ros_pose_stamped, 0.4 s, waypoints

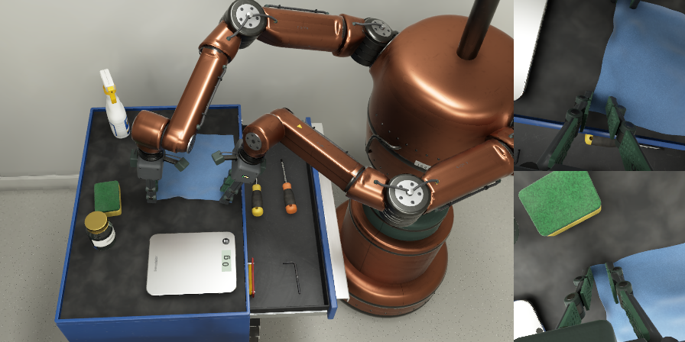R 741 -448 123, 7 -9 -99, -74 -67 0, 26. L 607 -298 125, 23 -26 -94, -75 -66 0, 27. Camera 1183 295 1369, -45 -38 -81, -67 74 2
right_pose: {position: {x: 0.7411, y: -0.4476, z: 0.1234}, orientation: {x: 0.912, y: -0.407, z: 0.051, w: 0.025}}
right_gripper: {position: 0.0255}
left_pose: {position: {x: 0.6075, y: -0.2982, z: 0.1251}, orientation: {x: 0.898, y: -0.403, z: 0.161, w: 0.070}}
left_gripper: {position: 0.0266}

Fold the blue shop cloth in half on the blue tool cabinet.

right_pose: {position: {x: 0.7391, y: -0.4497, z: 0.1185}, orientation: {x: 0.912, y: -0.407, z: 0.050, w: 0.025}}
right_gripper: {position: 0.0168}
left_pose: {position: {x: 0.6057, y: -0.3003, z: 0.1213}, orientation: {x: 0.898, y: -0.403, z: 0.161, w: 0.070}}
left_gripper: {position: 0.0153}
